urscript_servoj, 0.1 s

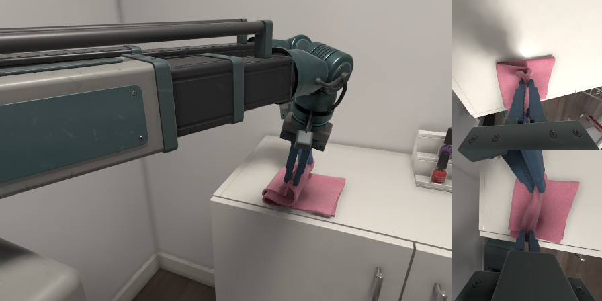R joints 28 72 72 15 -86 -29, 575 -383 866, 19 19 -96, 2 -98 -19, 7. L joints -37 220 215 16 -90 -143, 673 -390 866, -18 -22 -96, 2 -98 22, 7. Torso joints 606. Camera 28 -496 1175, 82 39 -41, 42 -91 -3
servoj([0.4954, 0.072, 0.072, 0.2656, -1.4932, -0.5093]) # right
rq_move(233) # right
servoj([-0.6525, 0.220, 0.215, 0.2840, -1.5788, -2.4879]) # left
rq_move(231) # left
set_torso([0.606])

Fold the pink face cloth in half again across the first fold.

servoj([0.5150, 0.074, 0.074, 0.2676, -1.5003, -0.5278]) # right
rq_move(241) # right
servoj([-0.6640, 0.224, 0.219, 0.2905, -1.5719, -2.4779]) # left
rq_move(241) # left
